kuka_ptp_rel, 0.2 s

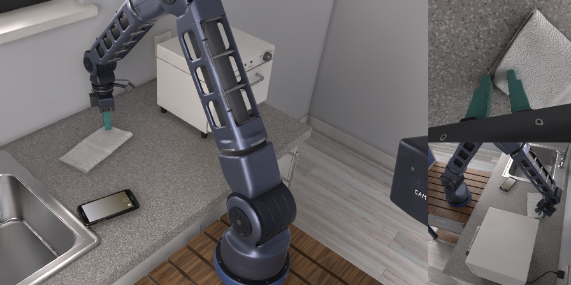R joints 8 30 5 108 0 48 115, 797 -115 23, -9 4 -99, -88 47 10, 22. Camera -256 597 934, 50 -61 -61, -74 -67 7

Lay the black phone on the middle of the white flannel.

PTP_REL {A1 0.03, A2 -1.17, A3 0.07, A4 -0.84, A5 0.03, A6 2.02, A7 -0.45}
